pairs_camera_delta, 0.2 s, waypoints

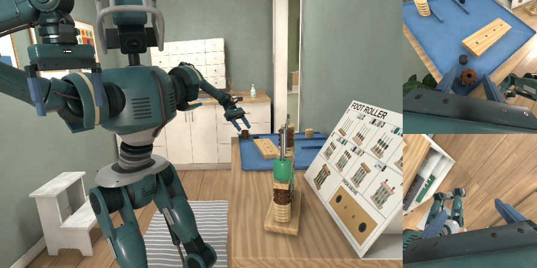R -271 -61 566, 7 97 25, -67 23 -71, 110. L 230 -36 1459, 47 78 -42, -82 20 -54, 60. Base. Camera 408, -7 -97 -25

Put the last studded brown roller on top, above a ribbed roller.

R: position x=+0 y=+0 z=+0 | L: position x=+4 y=+19 z=+1 rotation rx=+0.1 ry=+0.0 rz=+0.1
